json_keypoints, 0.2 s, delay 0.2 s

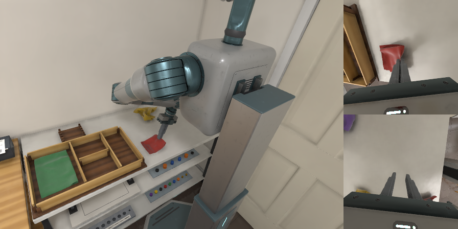R 571 -301 108, -22 13 -97, -91 33 25, 34. L 407 -29 43, 0 32 -95, -1 -95 -32, 2. Base. Camera -319 550 855, 62 -56 -56, -60 -79 12
{"right": {"points": [597.5, -316.2, 223.9, 595.2, -309.4, 101.1, 546.3, -292.0, 114.8]}, "left": {"points": [406.3, -67.8, 156.4, 406.6, -39.6, 39.3, 406.9, -18.9, 46.3]}, "base": [0.0, 0.0, 0.000]}

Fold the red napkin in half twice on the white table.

{"right": {"points": [597.5, -316.5, 223.8, 595.1, -309.6, 101.0, 546.3, -292.2, 114.7]}, "left": {"points": [405.4, -72.8, 135.9, 405.5, -54.5, 16.9, 405.7, -35.0, 21.6]}, "base": [0.0, 0.1, 0.000]}
